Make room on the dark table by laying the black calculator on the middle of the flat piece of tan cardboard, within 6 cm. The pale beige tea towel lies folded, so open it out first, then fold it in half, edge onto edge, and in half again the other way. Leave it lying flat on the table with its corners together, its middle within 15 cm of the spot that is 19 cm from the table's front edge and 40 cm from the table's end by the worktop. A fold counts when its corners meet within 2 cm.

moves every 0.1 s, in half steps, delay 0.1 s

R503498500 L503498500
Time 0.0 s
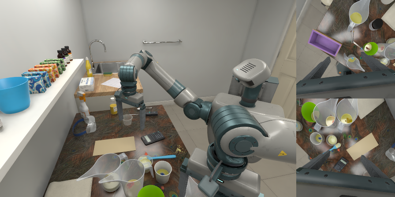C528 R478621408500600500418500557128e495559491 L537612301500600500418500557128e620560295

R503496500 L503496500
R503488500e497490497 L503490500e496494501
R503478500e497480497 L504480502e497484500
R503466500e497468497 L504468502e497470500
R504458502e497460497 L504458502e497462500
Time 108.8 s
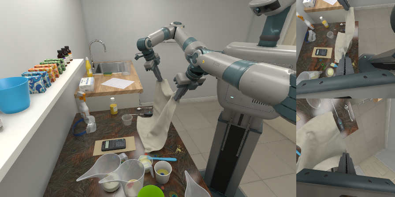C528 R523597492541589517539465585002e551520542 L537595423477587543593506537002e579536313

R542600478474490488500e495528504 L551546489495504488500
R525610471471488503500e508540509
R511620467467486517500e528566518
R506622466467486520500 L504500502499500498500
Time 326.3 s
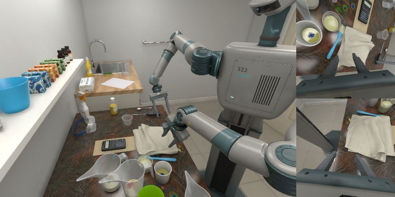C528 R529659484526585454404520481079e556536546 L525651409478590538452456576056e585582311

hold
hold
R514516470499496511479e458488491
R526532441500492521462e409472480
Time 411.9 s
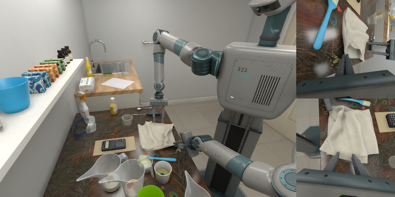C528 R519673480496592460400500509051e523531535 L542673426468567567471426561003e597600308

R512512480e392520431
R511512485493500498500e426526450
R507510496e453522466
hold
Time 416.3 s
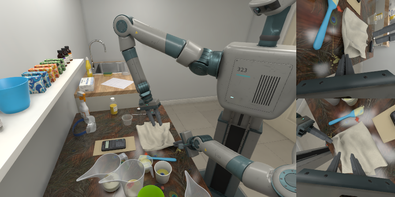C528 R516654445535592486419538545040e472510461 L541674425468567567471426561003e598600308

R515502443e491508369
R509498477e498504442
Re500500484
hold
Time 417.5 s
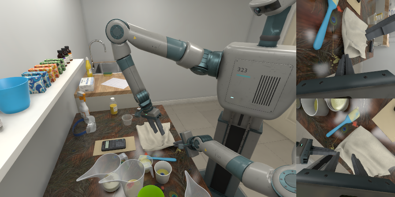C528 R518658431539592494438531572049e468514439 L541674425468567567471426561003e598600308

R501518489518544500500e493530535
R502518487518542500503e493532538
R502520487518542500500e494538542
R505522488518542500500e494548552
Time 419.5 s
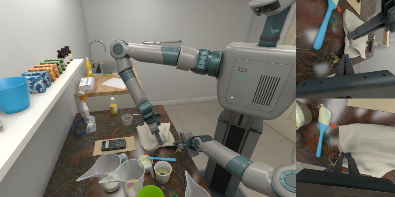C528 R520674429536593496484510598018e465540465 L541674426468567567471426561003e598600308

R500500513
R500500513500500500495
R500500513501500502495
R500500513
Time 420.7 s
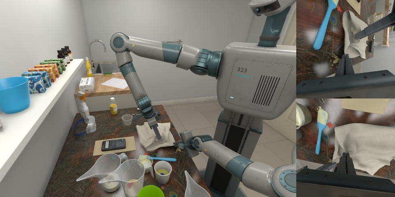C528 R518668434536593496484510598003e466529464 L541674426468567567471426561003e598600308

hold
hold
hold
hold
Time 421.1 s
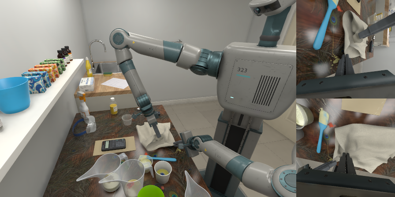C528 R517665434536593497484510598003e467526462 L541674426468567567471426561003e598600308

hold
R506498500
hold
R507498499
R506498500
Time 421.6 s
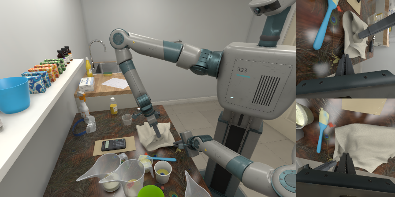C528 R517665434536593497484510598003e467526462 L541674426468567567471426561003e598600308

hold
hold
hold
R500472518493486501500 L496472498492510509500
R497446537484472500500 L489444496486518520500
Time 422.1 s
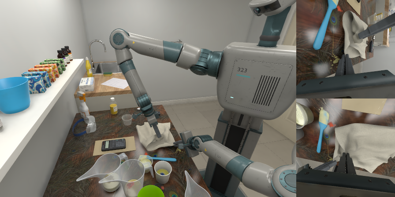C528 R518665434536593497484510598003e467526463 L541674425468567567471426561003e598600308

R492426549479460502500 L482420494479526528500e448406497
R491422552477458504500 L485418494476526531500e448398500
R494422552477458504500 L482418494475528529500e447394505
R495424556479458502500 L482420494475526529500e452394509
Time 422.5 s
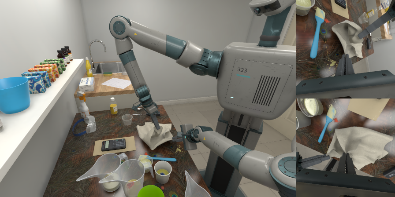C528 R516653442536593493462522590003e470511453 L538661424466570563492431572003e591588307

R496428558480458504500 L482422494476528528500
R498432559480458507500 L485426494477530525500
R499436561479460510500 L484430493475530523500e461380519
R499440567481460511500 L485430494474530522500e470392520
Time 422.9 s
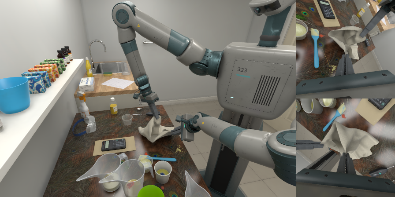C528 R514643450535593490443530576003e476497447 L535650423465573559513441580003e583569309

R499442567481460511500 L486432493476530521500e480408517
R499442567481458511500 L485434492476530521500
R499442564481458511500 L485434492477530522500e489418517
R500442565481458511500 L485434492475530523500e493422514
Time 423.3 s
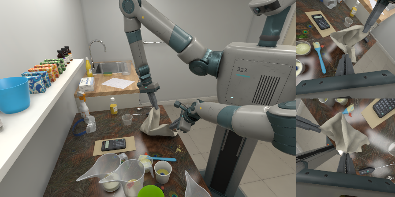C528 R514632462532594486424534556003e484486455 L532638422466577554534457583003e579551312

R500444565481460511500 L488434495475530523500e494418521
R503444566481460511500 L489434493474532522500e497418518
R501444567483462511500 L493434495476532521500e500420521
R503444566485464513500 L493432495477534519500e504416523
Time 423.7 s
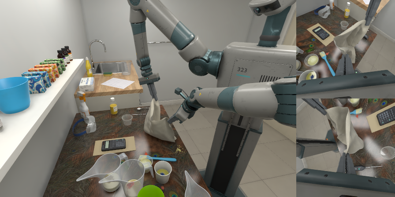C528 R513623473529594482411533531003e493478462 L529627421465580549554475580003e578537315

R504444564485466513500 L497432497477536519500
R506444563485466513500 L499434496477536519500
R507444564486468512500 L502434499479538518500
R507446564488468513500 L504434499479538518500
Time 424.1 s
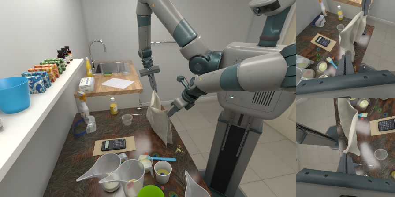C528 R513612485525594478404527505003e503470468 L528614420465583544574496567003e579521319

R508446562488468513500 L503434497479538518500
R508448559488470513500e547480531 L504436499479534518500
R506462542491478508500e525490518 L504456499485524513500
Re506498508 L503476500
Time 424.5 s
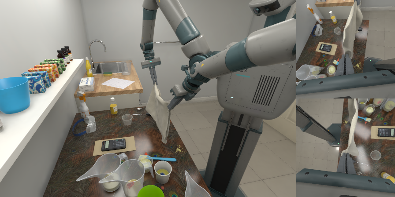C528 R514603496522594475403519486003e513465474 L528603419465585541586512549003e583506324

L502494499498504501500
R502498499500500500500
hold
hold
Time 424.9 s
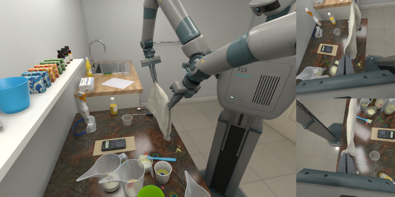C528 R514602497522594474403518483003e514464475 L528601419466585540588514546003e584503325

hold
hold
R501500502
R501500502
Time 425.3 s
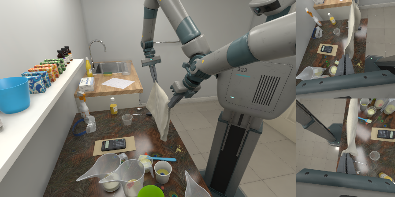C528 R514601498522594474403518483003e514464475 L528601419466585540588514546003e584503325

hold
hold
L504498502
hold
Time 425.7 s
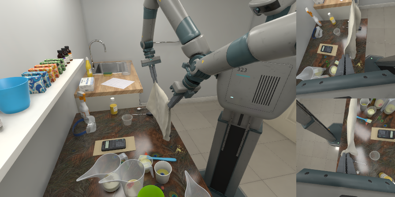C528 R514602498522594474403518483003e514464475 L528601419466585540588514546003e584503325

hold
hold
hold
hold
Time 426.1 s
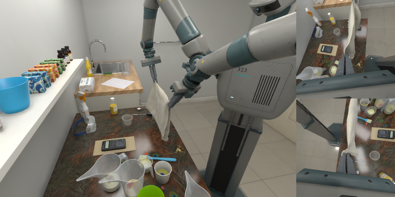C528 R514602498522594474403518483003e514464475 L528601419466585540588514546003e583503325

hold
hold
hold
hold
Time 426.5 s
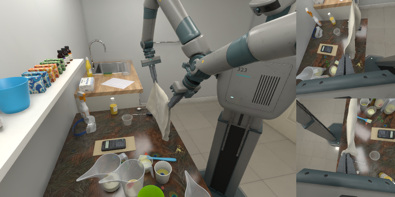C528 R514602498522594474403518483003e514464475 L528601419466585540588514546003e583503325

hold
hold
hold
hold
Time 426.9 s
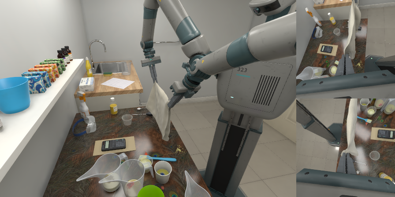C528 R514602498522594474403518483003e514464475 L528601419466585540588514546003e583503325

hold
hold
hold
hold
hold
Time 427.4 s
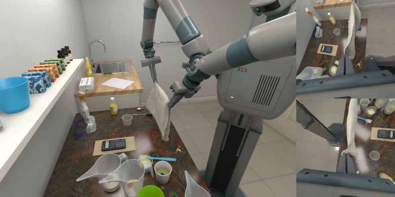C528 R514602498522594474403518483003e514464475 L528601419466585540588514546003e583503325

hold
hold
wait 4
R503478503501500502500e457510442 L504504507506490495500
R502460506503500503500e423520393 L504508515512478490500
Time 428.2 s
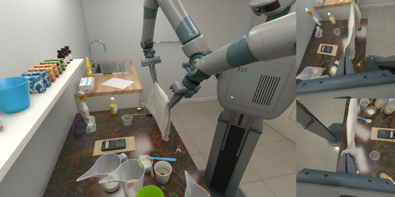C528 R514602498522594474403518483003e514464475 L528601419466585540588514546003e583503325

R501444507507500505500e399536358 L503514519517470483500
R497440505506500508500e402548365 L501516520519466482500
R498438507506500508500e414556382 L502516524520464480500
R501436510506500508500e427558402 L503516529520464480500
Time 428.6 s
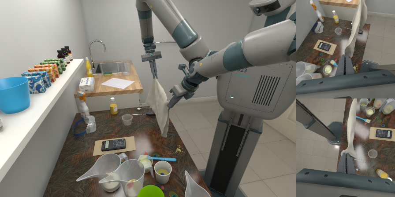C528 R514594498520595477403517483003e500469455 L528604422466584542580502559003e582506325

R502436512506500508500e442554418 L503514529519464482500
R502436509506500508500e450550432 L503514526519464482500
R501436507505500506500e459546445 L504516523520462480500
R500436506507500505500e468540453 L502516524520462480500e482556494
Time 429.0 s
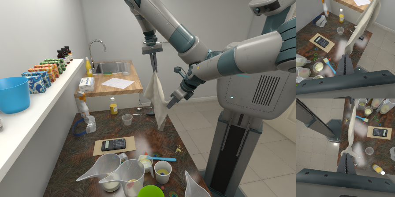C528 R513583500516597482402513484003e490478439 L528607427467583545565486575003e579512326

R500436506507500505500e475534461 L502516524520464480500e480576486
R501436507507500505500e479528468 L502516524519464482500e483580486
R502450506504500505500e485522482 L503512519515472487500
L503506510509484492500
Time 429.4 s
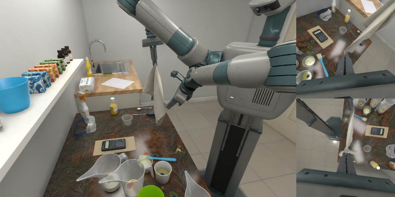C528 R512572501513598486402511484003e485484431 L528610431466582547544469584003e576523324

hold
L504498502
hold
hold
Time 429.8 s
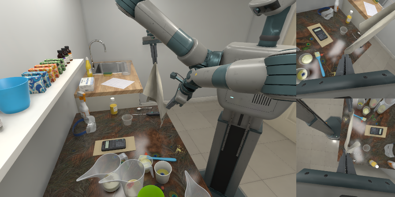C528 R512569502512598487402509485003e484485431 L528611432466581548537465586003e575527323

hold
hold
hold
hold
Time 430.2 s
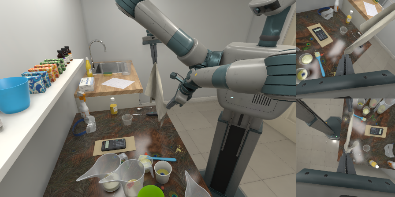C528 R512569501512598487402510485003e484485431 L527611432466581548537465586003e575527323

hold
hold
hold
hold
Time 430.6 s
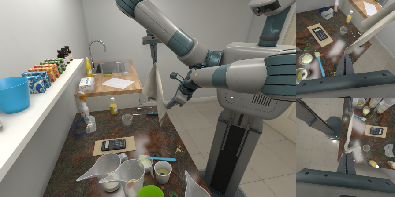C528 R512569501512598487402509485003e484485431 L528611432466581548537465586003e575527323

hold
hold
hold
hold
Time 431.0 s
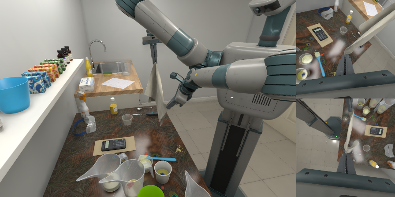C528 R512569501512598487402509485003e484485431 L528611432466581548537465586003e575527323

hold
hold
hold
hold
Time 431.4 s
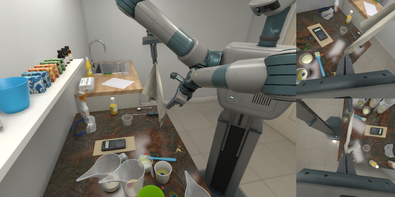C528 R512569501512598487402509485003e484485431 L528611432466581548537465586003e575527323

hold
hold
hold
hold
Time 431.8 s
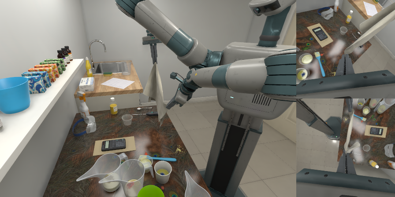C528 R512569501512598487402509485003e484485431 L528611432466581548537465586003e575527323

hold
hold
hold
hold
